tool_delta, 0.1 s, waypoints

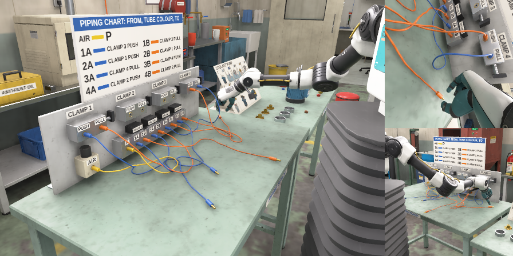R 155 477 1398, -9 89 44, -99 -2 -14, 14, tips 15 27 124, 15 67 125, 6 44 74, -10 41 66, -21 39 60. Base. Camera 528, 0 38 92, 100 -1 0

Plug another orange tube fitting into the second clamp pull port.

R497510513499498494501t500500500i500500500m500500500r500499500l500500500 B500500500
